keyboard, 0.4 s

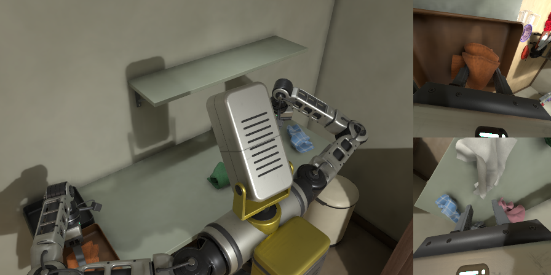R 251 760 1060, -3 97 24, -99 0 -13, 44. L -366 877 570, 21 89 -41, 41 -46 -79, 50. Base. Camera 917, 0 60 80, 100 0 0

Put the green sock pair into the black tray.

L> a2 r5 w4 j1 z20
